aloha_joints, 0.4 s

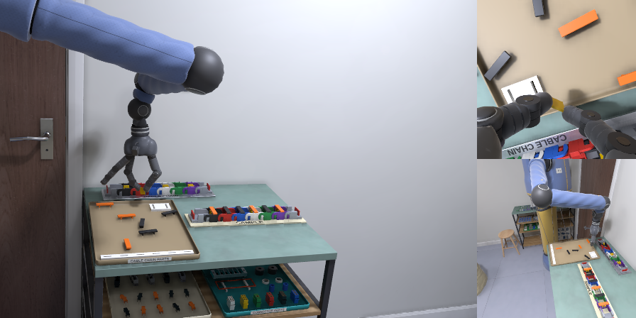R joints 71 43 -93 105 -82 -21 36, 670 -261 86, 0 -9 -100, -43 90 -9, 66, tips 0 -16 176, 15 126 155, -15 18 179. Torso joints 903. Base. Camera -618 -1372 717, 83 48 -29, 52 -85 10
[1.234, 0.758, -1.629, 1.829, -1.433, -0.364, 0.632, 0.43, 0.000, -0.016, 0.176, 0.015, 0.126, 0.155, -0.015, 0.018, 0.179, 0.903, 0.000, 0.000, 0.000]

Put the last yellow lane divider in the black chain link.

[1.300, 0.590, -1.711, 1.751, -1.416, -0.382, 0.106, 0.34, 0.000, -0.009, 0.173, 0.015, 0.126, 0.156, -0.015, 0.006, 0.175, 0.904, 0.000, 0.000, 0.000]
